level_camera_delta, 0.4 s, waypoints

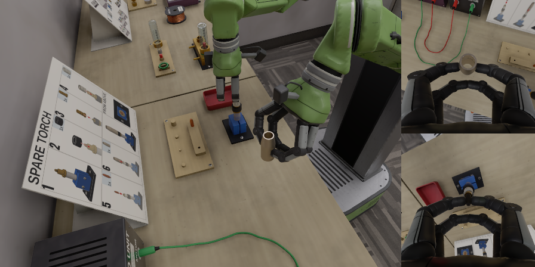R 16 498 561, 0 100 0, -8 0 -100, 5, tips 18 -9 130, 18 12 130, -18 5 129, -18 -5 129. L 87 445 330, -49 83 -27, -48 1 88, 20, tips 18 17 131, 18 -20 131, -18 -5 131, -18 5 131. Base. Camera 640, -9 75 65, 99 12 0

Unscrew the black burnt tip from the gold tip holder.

R507500485500398500495t500517487i500473479m500474478r500526478 L501500500500500500485t500492496i498511495m500512493r500488493 B500500500
